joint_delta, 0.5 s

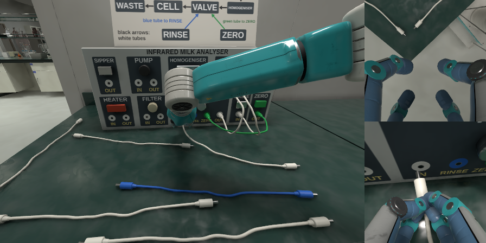R joints 75 17 -85 70 -153 67 48, 631 -43 60, 75 -7 -66, -52 -67 -53, 0, tips 0 -1 121, 6 0 125, 0 8 122, -9 0 123. L joints 93 87 -61 126 -62 99 -26, 330 299 335, 0 0 -100, 0 -100 0, 40, tips 0 27 123, 27 0 123, 0 -27 123, -27 0 123. Torso joints 434. Base. Head -5 26. Camera 168 -7 278, 90 -7 -44, -8 -100 0

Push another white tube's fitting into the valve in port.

R524465485444544523528500t500519486i466500470m500471476r530500475 L500500500500500500500501t500500500i500500500m500500500r500500500 B500500500 E499500
